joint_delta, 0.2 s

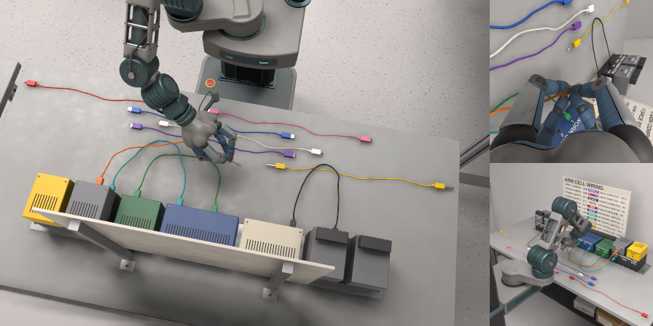R joints 73 -68 28 119 -45 12 -7, 510 43 107, 26 67 -70, 86 17 48, 7, tips 0 -19 155, 10 0 151, 0 7 151, -20 0 156. Torso joints 581. Base. Camera 927 152 1248, -33 -5 -94, -17 98 1

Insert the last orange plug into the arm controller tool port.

R529530442515501521562493t500522487i477500484m500478484r535500476 B500500500
